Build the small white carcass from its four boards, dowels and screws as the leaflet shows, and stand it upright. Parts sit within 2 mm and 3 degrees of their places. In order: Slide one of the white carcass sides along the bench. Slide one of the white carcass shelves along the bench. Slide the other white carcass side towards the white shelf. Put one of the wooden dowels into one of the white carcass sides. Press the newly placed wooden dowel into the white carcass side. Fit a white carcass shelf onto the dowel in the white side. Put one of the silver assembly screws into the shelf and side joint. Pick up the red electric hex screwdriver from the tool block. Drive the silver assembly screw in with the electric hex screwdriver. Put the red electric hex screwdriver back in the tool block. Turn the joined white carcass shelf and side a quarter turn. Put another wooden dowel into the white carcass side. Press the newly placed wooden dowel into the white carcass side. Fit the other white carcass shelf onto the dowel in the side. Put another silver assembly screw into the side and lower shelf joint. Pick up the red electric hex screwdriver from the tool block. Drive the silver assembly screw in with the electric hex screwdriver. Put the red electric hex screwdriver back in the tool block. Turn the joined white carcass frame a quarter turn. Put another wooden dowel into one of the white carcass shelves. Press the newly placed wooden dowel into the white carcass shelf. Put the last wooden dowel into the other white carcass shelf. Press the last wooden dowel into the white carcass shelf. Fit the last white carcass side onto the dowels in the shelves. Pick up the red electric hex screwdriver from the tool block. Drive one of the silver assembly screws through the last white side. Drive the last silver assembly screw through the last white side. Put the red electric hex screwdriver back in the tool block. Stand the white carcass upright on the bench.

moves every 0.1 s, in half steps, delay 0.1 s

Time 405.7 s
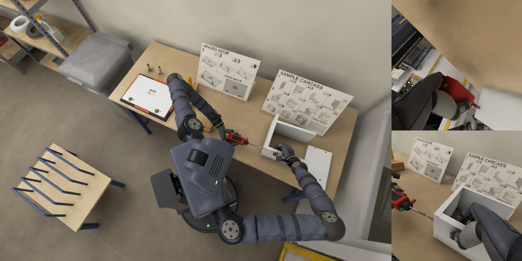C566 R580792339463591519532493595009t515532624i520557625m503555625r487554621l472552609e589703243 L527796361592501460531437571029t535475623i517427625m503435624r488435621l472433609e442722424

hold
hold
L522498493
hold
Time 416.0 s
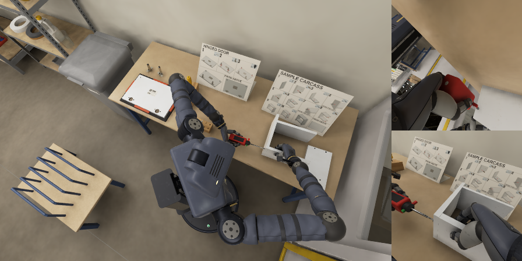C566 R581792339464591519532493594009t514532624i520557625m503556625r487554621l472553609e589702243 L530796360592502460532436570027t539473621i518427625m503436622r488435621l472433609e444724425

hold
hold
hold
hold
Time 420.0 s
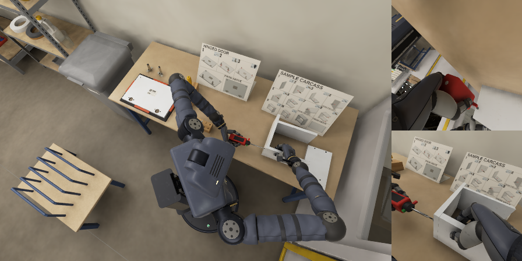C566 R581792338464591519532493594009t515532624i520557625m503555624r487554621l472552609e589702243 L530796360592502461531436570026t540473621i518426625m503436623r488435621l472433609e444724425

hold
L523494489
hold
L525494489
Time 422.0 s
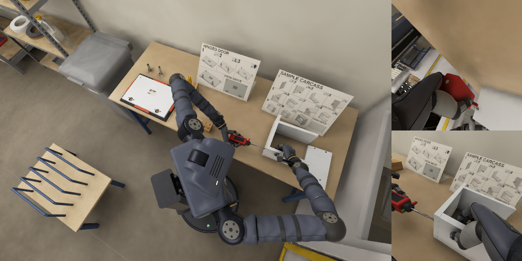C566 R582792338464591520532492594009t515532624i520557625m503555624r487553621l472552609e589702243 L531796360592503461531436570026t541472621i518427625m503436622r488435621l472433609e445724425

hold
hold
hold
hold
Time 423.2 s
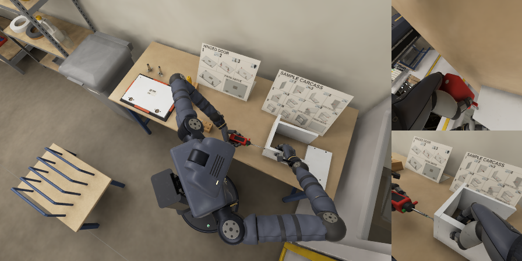C566 R582792338464591520532493594009t515532624i520557625m503555624r487553621l472551609e589702243 L531796360592502461531435570026t541472621i518427625m503436622r488435621l472433609e445724425

hold
hold
hold
hold
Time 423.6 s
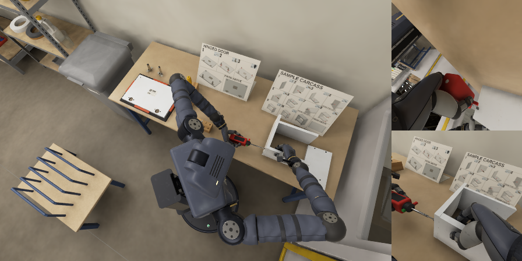C566 R582792338464591520532492594009t515532624i520557625m503555624r487553621l472551609e589702243 L531796359592503461532436570023t544471620i517427625m503438622r488435621l472433609e445724425

R473526502 L524492491
hold
hold
L523492489
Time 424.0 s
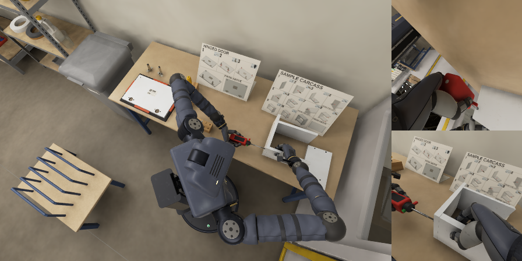C566 R582792338464591520532492594009t514532624i520557625m503555624r487553621l472552609e589702243 L531796360592503461531436570025t541472620i518427625m503436622r488435621l472433609e445724425

hold
hold
hold
hold
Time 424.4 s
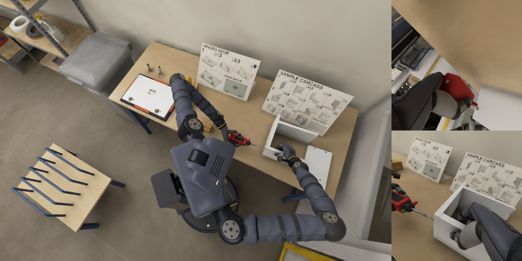C566 R582792338464591520532492594009t514532624i520557625m503555624r487553621l472552609e589702243 L532796360592502461531435570026t541472620i518426625m503436623r488435621l472433609e445724425

hold
L523496489
hold
hold
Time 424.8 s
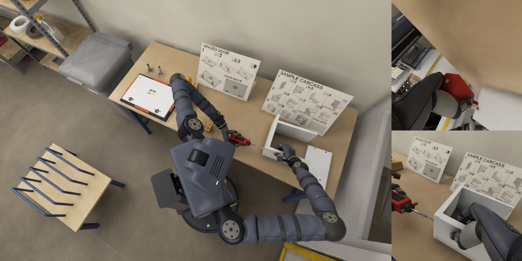C566 R582792339464591520532492594009t514532624i520557625m503555624r487554621l472553609e589702243 L532796359592503460533437570023t544471619i517427625m503438622r488435621l472433609e445724425

hold
hold
hold
L525492489
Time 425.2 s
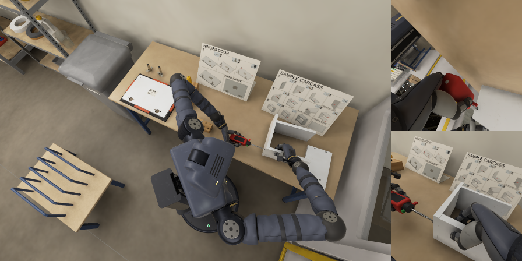C566 R582792339464591519532492594009t513532624i520556625m503556625r487555621l472554609e589702243 L532797359592503461532436570026t541472621i518426625m503436623r488435621l472433609e445724425

hold
hold
hold
hold
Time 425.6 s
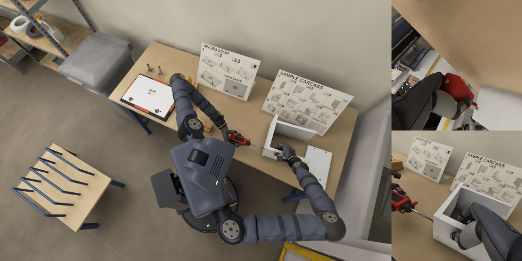C566 R582792339464591519532492594009t513532624i520556625m503556625r487555621l472554609e589702243 L532797360592503461532435569026t540472621i518426625m503435623r488435621l472433609e445724425

hold
hold
hold
hold
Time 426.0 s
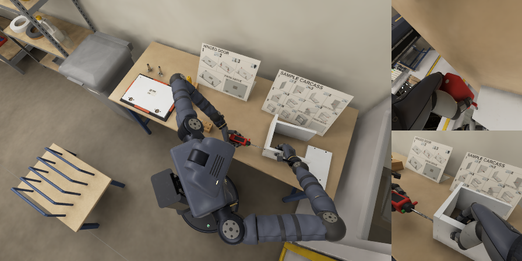C566 R582792339464591519532493594009t513532624i520556625m503556625r487555621l472553609e589702243 L532796360592502461531435569026t540472621i518426625m503435623r488435621l472433609e445724425

hold
hold
hold
hold
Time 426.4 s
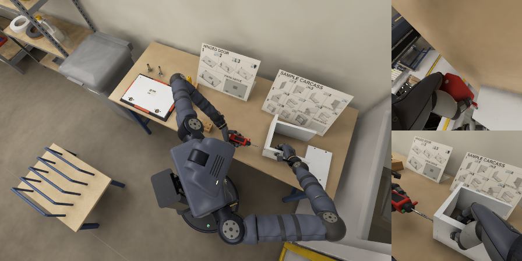C566 R582792338464591519532492594009t513532624i520556625m503556625r487555621l472553609e589702243 L532796359592503461532436570025t541471620i517426625m503436622r488435621l472433609e445724425

hold
hold
hold
hold
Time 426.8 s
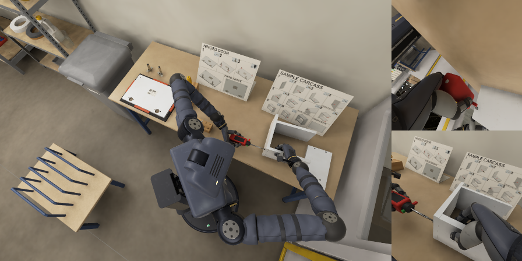C566 R582792338464591519532492594009t514532624i520556625m503556625r487554621l472553609e589702243 L532796359592503461532435569026t541472620i518426625m503435623r488435621l472433609e445724425

hold
hold
hold
hold
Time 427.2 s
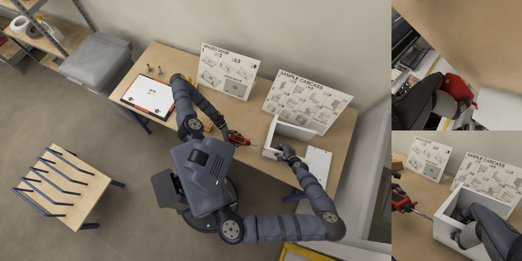C566 R582792338464591519532493594009t514532624i520556625m503556625r487554621l472553609e589702243 L532796360592502461531435569026t540472620i518426625m503435623r488435621l472433609e445724425

hold
hold
hold
hold
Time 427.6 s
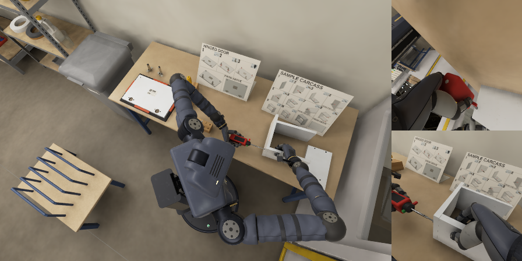C566 R582792338464591519532493594009t514532624i520556625m503555625r487554621l472553609e589702243 L532796359592502460532435569025t541471620i517426625m503436623r488435621l472433609e445724425

hold
hold
hold
hold
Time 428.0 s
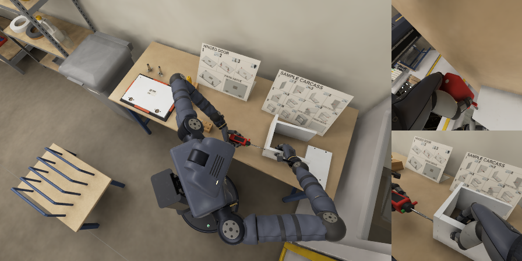C566 R582792338464591519532493594009t514532624i520556625m503556625r487554621l472553609e589702243 L532796359592503461532435569026t541472620i518426625m503435623r488435621l472433609e445724425

hold
hold
hold
hold
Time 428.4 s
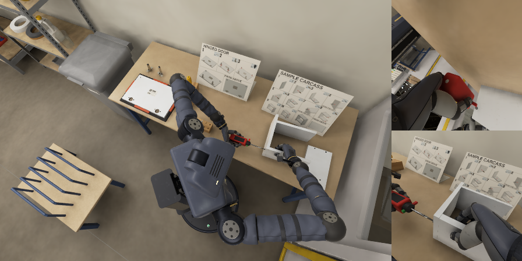C566 R582792338464591519532493594009t514532624i520556625m503555625r487554621l472553609e589702243 L532796360592502461531435569026t541472620i518426625m503435623r488435621l472433609e445724425

hold
hold
hold
hold
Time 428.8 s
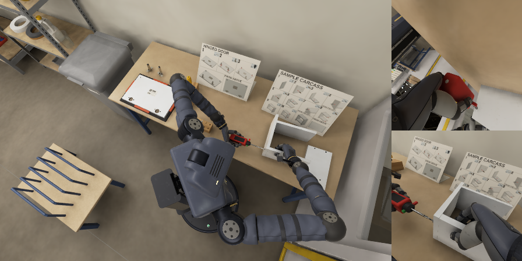C566 R582792338464591519532493594009t514532624i520556625m503555625r487554621l472553609e589702243 L532796359592502461531435569026t540472620i518426625m503435623r488435621l472433609e445724425

hold
hold
hold
hold
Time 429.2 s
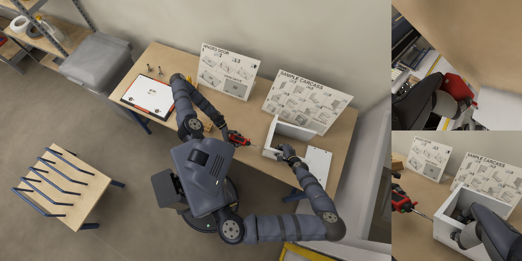C566 R582792338464591519532493594009t514532624i520556625m503555625r487554621l472553609e589702243 L532796359592503461532435569026t541471620i518426625m503435623r488435621l472433609e445724425

hold
hold
hold
hold
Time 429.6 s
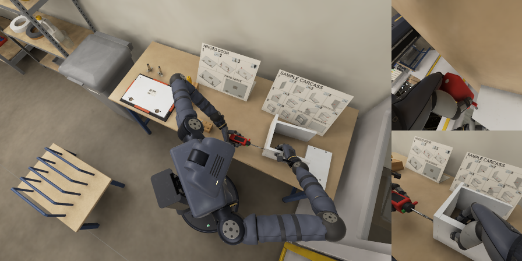C566 R582792338464591519532493594009t514532624i520556625m503555625r487554621l472553609e589702243 L532796360592502461531435569026t541471620i518426625m503435623r488435621l472433609e445724425

L523494489
L527494488
hold
L525494487
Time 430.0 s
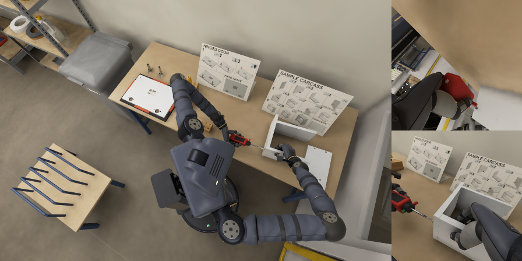C566 R582792338464591519532493594009t513532624i520556625m503555625r487554621l472553609e589702243 L532796359592502461531435569026t541471620i518426625m503435623r488435621l472433609e445725425

hold
L527492488
hold
L527492488
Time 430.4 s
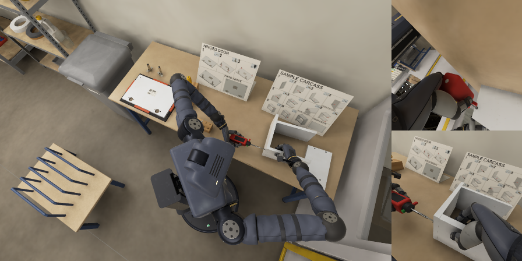C566 R582792338464591519532493594009t513532624i520556625m503555625r487554621l472553609e589702243 L532796359592503461532435569025t542471620i517426625m503436622r488435621l472433609e446725425

hold
hold
hold
L527492488
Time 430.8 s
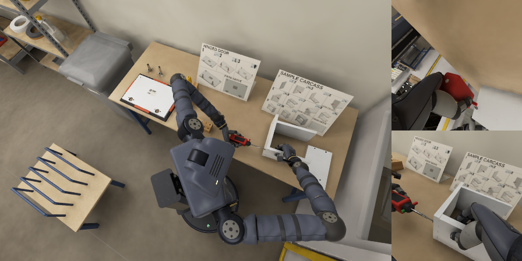C566 R582792338464591519532493594009t513532624i520556625m503555625r487554621l472553609e589702243 L532796359592502460532436570025t542471620i517426625m503436622r488435621l472433609e446725425

hold
hold
hold
hold
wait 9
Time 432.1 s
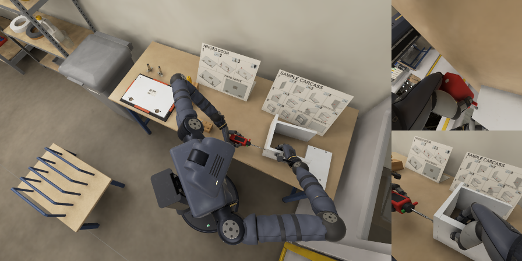C566 R582792338464591519532493594009t513532624i520556625m503555625r487554621l472553609e589702243 L532797359592502460532436570025t542471620i517426625m503436622r488435621l472433609e446725425

hold
hold
hold
hold
hold
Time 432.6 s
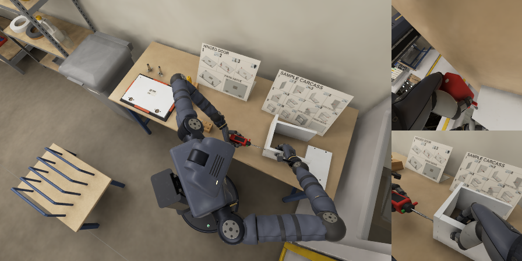C566 R582792338464591519532493594009t513532624i520556625m503555625r487554621l472553609e589702243 L532797359592502460532436570025t542471620i517426625m503436622r488435621l472433609e446725425

hold
hold
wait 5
L525492489
hold
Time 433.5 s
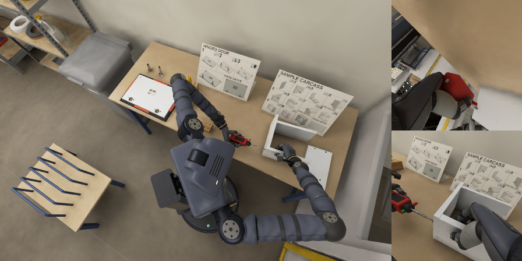C566 R582792338464591519532493594009t513532624i520556625m503555625r487554621l472553609e589702243 L532797359592502460532436570025t542471620i517426625m503436622r488435621l472433609e446725425

L527492488
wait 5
L525492489
L527492490
hold
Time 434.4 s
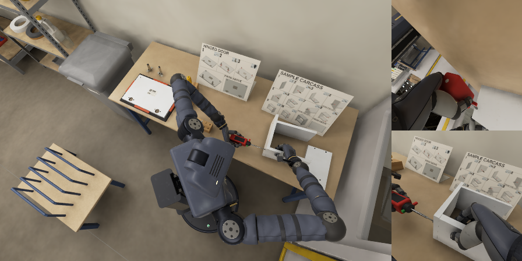C566 R582792338464591519532493594009t513532624i520556625m503555625r487554621l472553609e589702243 L532797359592502460532436570025t542471620i517426625m503436622r488435621l472433609e446725425

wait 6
L527492488
hold
hold
hold
hold
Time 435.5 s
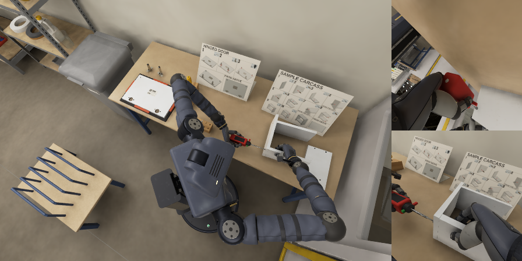C566 R582792338464591519532493594009t513532624i520556625m503555625r487554621l472553609e589702243 L532797359592502460532436570025t542471620i517426625m503436622r488435621l472433609e446725425

hold
hold
hold
L529490488
L532492486
hold
hold
hold
L532490486
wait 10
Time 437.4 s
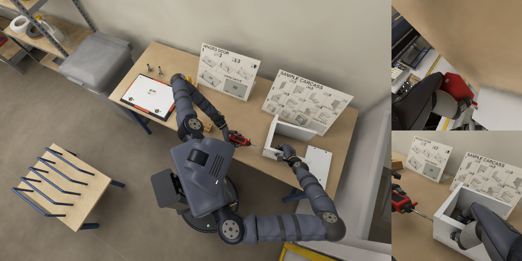C566 R582792338464591519532493594009t513532624i520556625m503555625r487554621l472553609e589702243 L533797359592502460532436570025t542471620i517426625m503436622r488435621l472433609e446725425

hold
hold
hold
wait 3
L529490488
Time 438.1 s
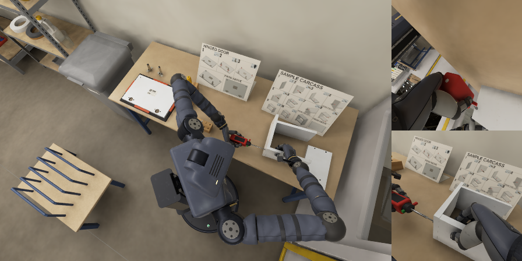C566 R582792338464591519532493594009t513532624i520556625m503555625r487554621l472553609e589702243 L533797359592502460532436570025t542471620i517426625m503436622r488435621l472433609e446725425

hold
L532492486
hold
L529490488
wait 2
L532492486
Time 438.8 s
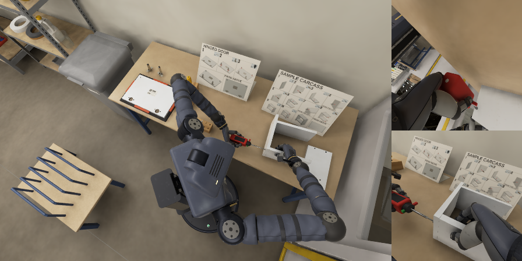C566 R582792338464591519532493594009t513532624i520556625m503555625r487554621l472553609e589702243 L533797359592502460532436570025t542471620i517426625m503436622r488435621l472433609e446725425

hold
L529490488
hold
L532492486
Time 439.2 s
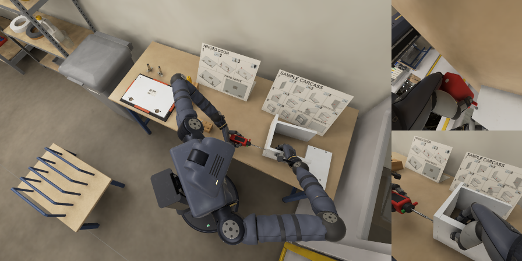C566 R582792338464591519532493594009t513532624i520556625m503555625r487554621l472553609e589702243 L533797359592502460532436570025t542471620i517426625m503436622r488435621l472433609e446725425

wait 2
L529490488
hold
L532490486
hold
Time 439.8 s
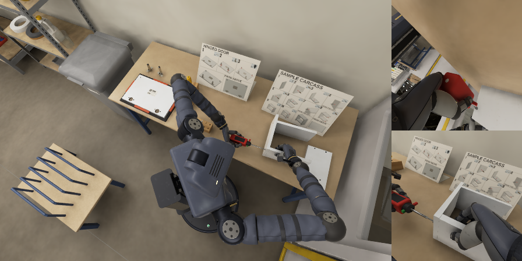C566 R582792338464591519532493594009t513532624i520556625m503555625r487554621l472553609e589702243 L533797359592502460532436570025t542471620i517426625m503436622r488435621l472433609e446725425

hold
hold
L529492488
hold
L532490486
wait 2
L531492488
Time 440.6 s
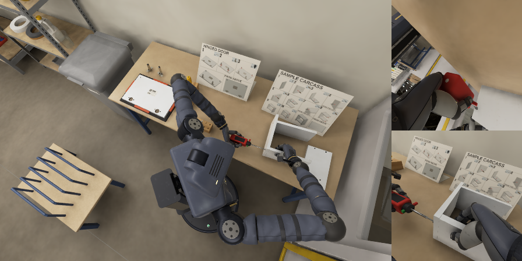C566 R582792338464591519532493594009t513532624i520556625m503555625r487554621l472553609e589702243 L533797359592502460532436570025t542471620i517426625m503436622r488435621l472433609e446725425

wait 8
L532490486
hold
hold
hold
L523492491501502496500
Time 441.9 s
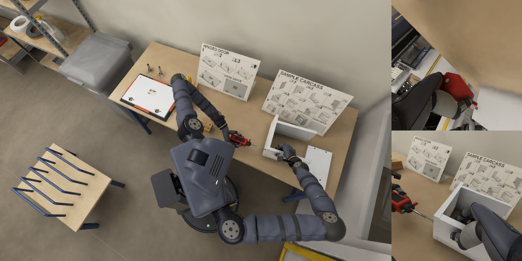C566 R582792338464591519532493594009t513532624i520556625m503555625r487554621l472553609e589702243 L533797359592502460532436570025t542471620i517426625m503436622r488435621l472433609e446725425

L515494495498500500500
L509498498498500502500
L502500500498500502500
R471526504 L500496498502498502500
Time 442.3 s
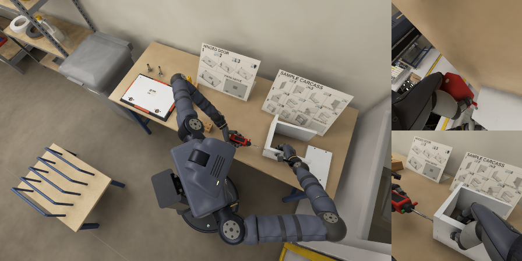C566 R582792338464591519532493594009t513532624i520556625m503555625r487554621l472553609e589702243 L532797359592503461533438571025t541471620i517426625m503436623r488435621l472433609e446725425

L501490494505496505500
R477526503 L502486492507496508500
L504486491507496508500
L504486491507496508500
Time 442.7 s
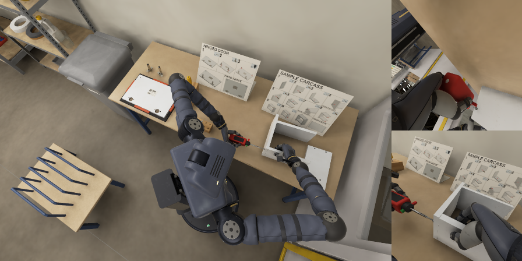C566 R581792339464591519532493594009t514532624i520556625m503555624r487554621l472553609e589702244 L531795359593507463533438571026t541471620i517426625m503436623r488435621l472433609e443723425

L504488491509496506500
L504488491508496508500
L506488491505496507500
hold
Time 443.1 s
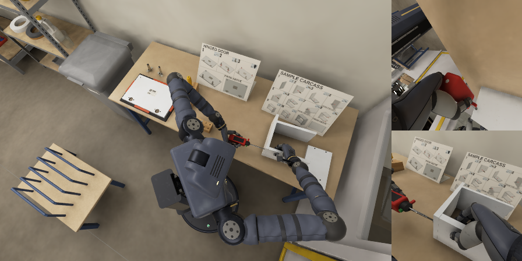C566 R581792339464591519532493594009t514532624i520556625m503555624r487554621l472553609e589702244 L530792358594514468533435568026t540472621i518426625m503435623r488435621l472433609e441721424

R482526500 L507498497
L508500500502500500500
hold
hold
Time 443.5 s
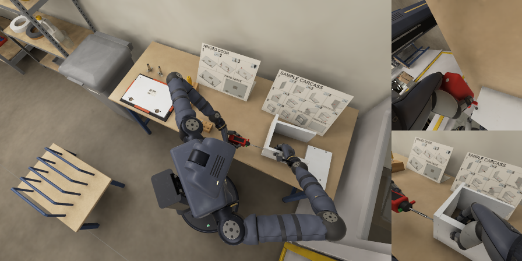C566 R581792339463591519532493595009t515532624i520556625m503555624r487554621l473552609e589702244 L530791357594517469534437570024t543470620i517426625m503437622r488435621l472433609e441720424

hold
hold
hold
L513504499
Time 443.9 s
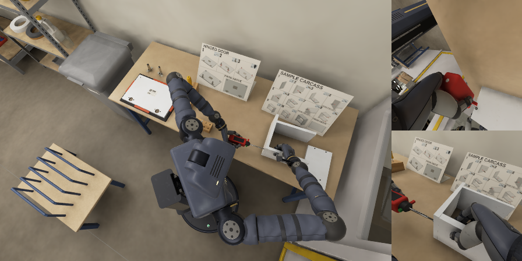C566 R581792339463591519532493595009t515532624i520556625m503555624r487554621l473552609e589702244 L530791357594517470534436569024t543470620i517426625m503436623r488435621l472433609e441720424

L517504498
L519502498
hold
L521502498
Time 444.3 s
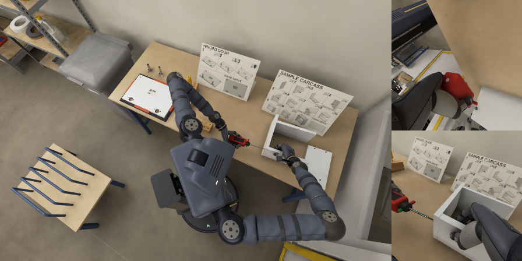C566 R581792339464591519532493595009t514532624i520556625m503555624r487554621l473552609e589702244 L530791356594517470534437570023t544470619i517426625m503437622r488435621l472433609e442720425

L521504498
L521504498505502495500
L523502499
L523502499
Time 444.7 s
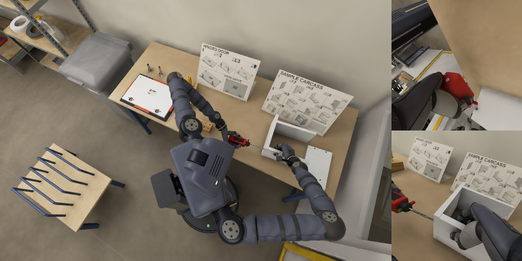C566 R581792339464591519532493595009t514532624i520556625m503555624r487554621l473552609e589703244 L530791356594517469534437570023t544470619i517426625m503437622r488435621l472433609e442720425

hold
hold
hold
hold
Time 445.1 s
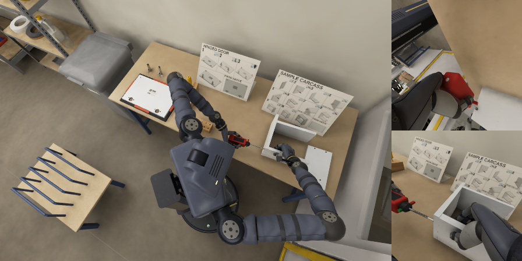C566 R581792339464591519532493595009t514532624i520556625m503555624r487554621l473552609e589703244 L531791356594517469535437570023t545470619i517427625m503437622r488435621l472433609e442720425

hold
hold
hold
hold
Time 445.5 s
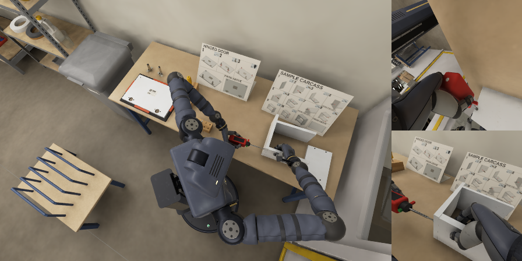C566 R581792339464591519532493595009t514532624i520556625m503555624r487554621l473552609e589703244 L531791356593517469535438570023t545470619i517427625m503437622r488435621l472433609e443720425

L521502498
L523502499
hold
hold
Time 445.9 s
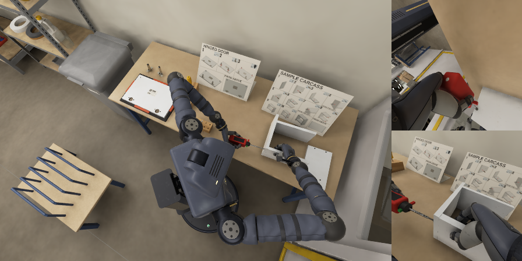C566 R581792339464591519532493595009t514532624i520556625m503555624r487554621l473552609e589703244 L531791356593517469535438570022t545470619i516427625m503438622r488435621l472433609e443721425

hold
hold
hold
L521502498
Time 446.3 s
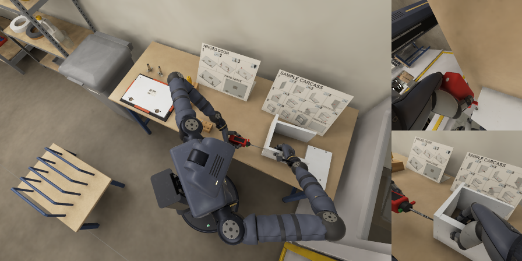C566 R581792339464591519532493595009t514532624i520556625m503555624r487554621l473552609e589703244 L531791356593517469535438570023t545470619i517427625m503437622r488435621l472433609e443721425

hold
hold
L523504499
hold
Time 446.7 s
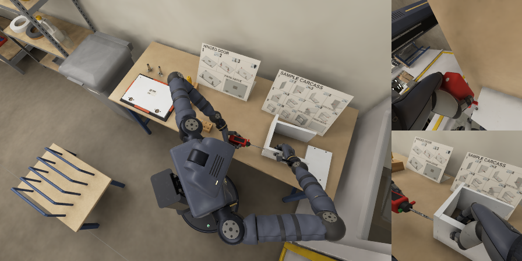C566 R581792339464591519532493595009t514532624i520556625m503555624r487554621l473552609e589703244 L531791356593517469535437570022t545470619i517427625m503438622r488435621l472433609e443721425

hold
hold
hold
hold
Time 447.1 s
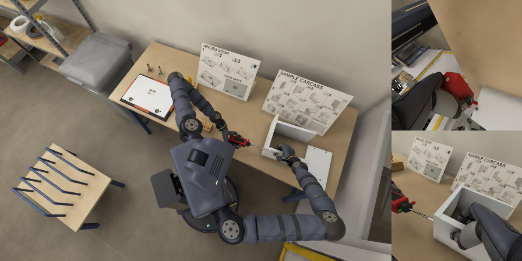C566 R581792339464591519532493595009t514532624i520556625m503555624r487554621l473552609e589703244 L531792356594517469535437570022t545470619i517427625m503438622r488435621l472433609e443721425

hold
hold
hold
hold
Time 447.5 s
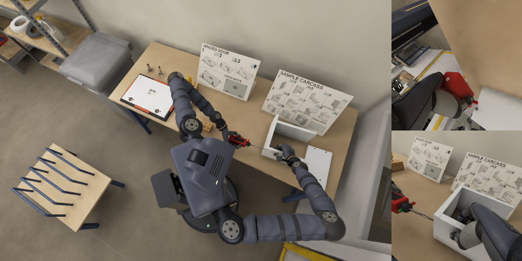C566 R581792339464591519532493595009t514532624i520556625m503555624r487554621l473552609e589703244 L531792356593517469535438570022t546470619i516427625m503438622r488435621l472433609e443721425

hold
hold
hold
L523502499
